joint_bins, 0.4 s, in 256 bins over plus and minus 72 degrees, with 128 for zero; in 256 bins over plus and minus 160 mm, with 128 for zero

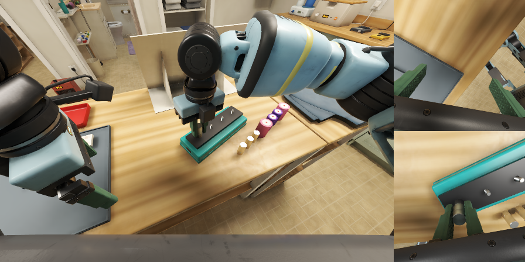R joints 130 15 -86 99 99 -94 -125, 460 -6 89, 0 0 -100, 49 -87 0, 19. L joints 152 51 -90 140 -60 90 41, 307 185 146, 0 0 -100, -75 -66 0, 110. Torso joints 329. Base. Head 0 51. Camera 215 0 384, 63 0 -77, 0 -100 0

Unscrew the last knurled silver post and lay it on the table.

127 128 130 128 128 126 106 31 128 128 128 128 128 128 128 255 128 128 128 128 128 128
